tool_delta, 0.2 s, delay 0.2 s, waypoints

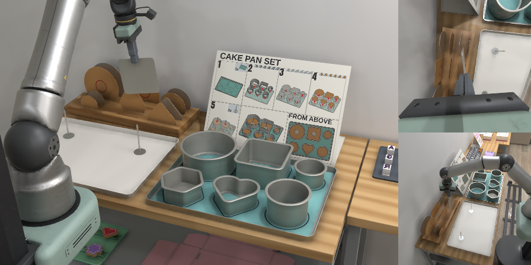R -228 649 1645, 11 99 0, -21 2 -98, 1. Base. Camera 1736, -2 49 87, 100 3 0

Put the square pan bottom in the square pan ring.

R547564502485510471499 B500500500
